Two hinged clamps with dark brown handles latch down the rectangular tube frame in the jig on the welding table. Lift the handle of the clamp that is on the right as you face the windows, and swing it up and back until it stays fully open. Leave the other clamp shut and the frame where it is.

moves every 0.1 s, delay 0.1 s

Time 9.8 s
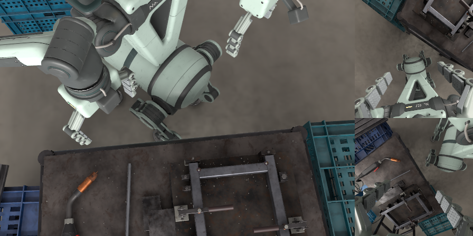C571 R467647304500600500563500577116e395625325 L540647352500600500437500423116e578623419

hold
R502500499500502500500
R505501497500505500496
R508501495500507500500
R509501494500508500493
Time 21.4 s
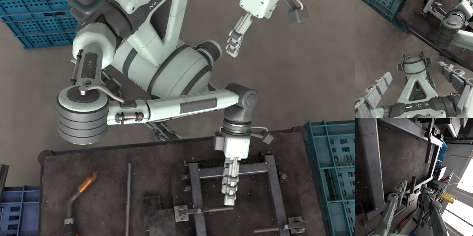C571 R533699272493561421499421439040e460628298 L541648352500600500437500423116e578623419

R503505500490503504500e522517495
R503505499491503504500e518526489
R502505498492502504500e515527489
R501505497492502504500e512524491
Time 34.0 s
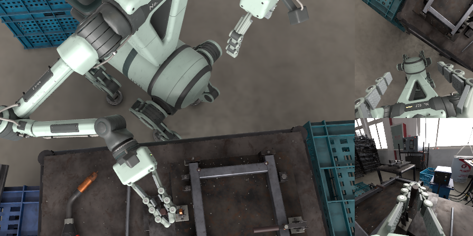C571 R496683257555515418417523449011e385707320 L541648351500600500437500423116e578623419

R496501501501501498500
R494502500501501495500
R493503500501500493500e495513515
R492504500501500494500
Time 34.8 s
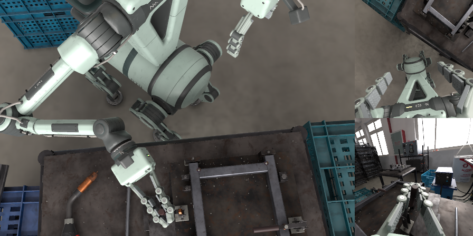C571 R495683257556509417420530449011e384711324 L541648352500600500437500423116e578623419

R492504500502500499500
R494504500502500501500
R496503500502501503500
R498502500501501505500
R499503500501501505540
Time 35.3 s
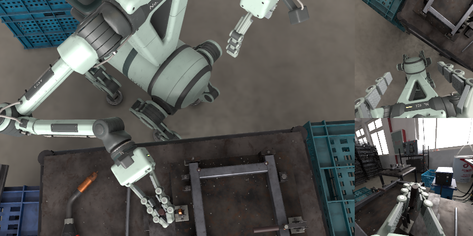C571 R495683257556510418419529449011e384710323 L541648352500600500437500423116e578623419

R499502501500500504540
R499502501501500502540
R499502501501500501540
R499502501500500501540
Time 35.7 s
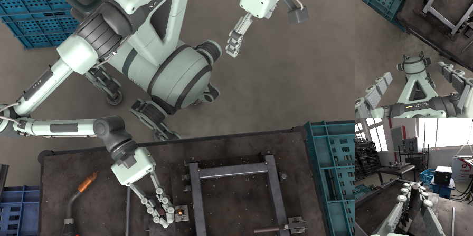C571 R495683257555513417418526449012e384708322 L541648352500600500437500423116e578623419

R500502500500500501540
R501501500500500500529
R501500500500500500500
R500500500
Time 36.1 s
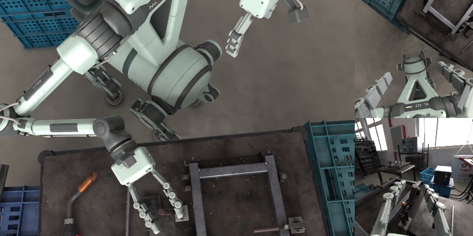C571 R495683257555513417418526449052e384709322 L541648352500600500437500423116e578623419

hold
R500500500500500500504
R500495499
R499489498500500500509
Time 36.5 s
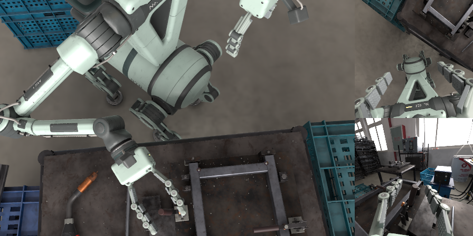C571 R495683257555513417418526449068e384709322 L541648352500600500437500423116e578623419

R498482497
R497477496500500500517e502488491
R497472495e503485488
R497467494500500500521e505484486
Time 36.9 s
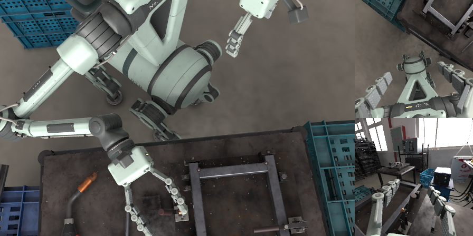C571 R494676256555513417418526449082e385705319 L541648352500600500437500423116e578623419

R497464493
R497464494500500500517
R496469495
R496474495500500500508
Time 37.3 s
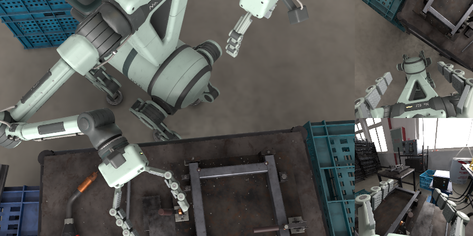C571 R493661253555514418418526449108e388698312 L541648352500600500437500423116e578623419

R498481496
R499488498
R499494499
hold
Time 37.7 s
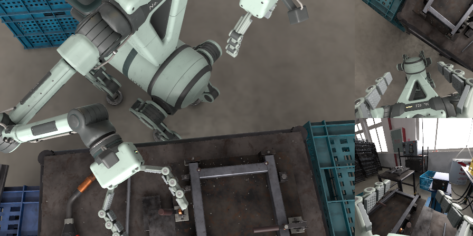C571 R492652251555514418418526449116e390694309 L541648352500600500437500423116e578623419

hold
R500500500
hold
hold
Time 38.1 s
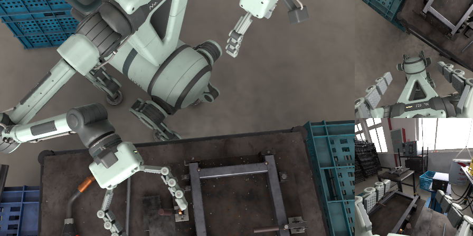C571 R492652251555514418418526449116e390694309 L541648352500600500437500423116e578623419

hold
hold
hold
hold
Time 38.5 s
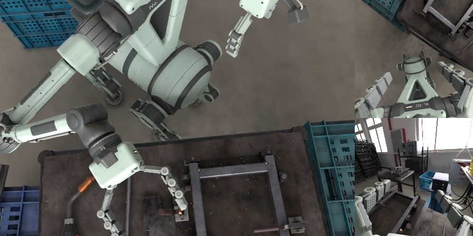C571 R492652251555514418418526449116e390694309 L541648352500600500437500423116e578623419

done
